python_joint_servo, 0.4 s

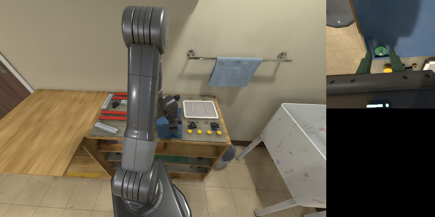R joints 33 40 123 -44 21 124, 295 -274 825, -11 -23 -97, 91 -42 -1, 38. Torso joints 443. Base. Camera -94 -31 1486, 65 -26 -72, -37 -93 0
arm.servo_j([0.573, 0.692, 2.148, -0.775, 0.370, 2.170])
arm.gripper.move(0.038)
torso.move(0.443)
base.move(0.000, 0.000, 0.000)

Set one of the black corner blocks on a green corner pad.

arm.servo_j([0.562, 0.641, 2.127, -0.657, 0.428, 2.053])
arm.gripper.move(0.042)
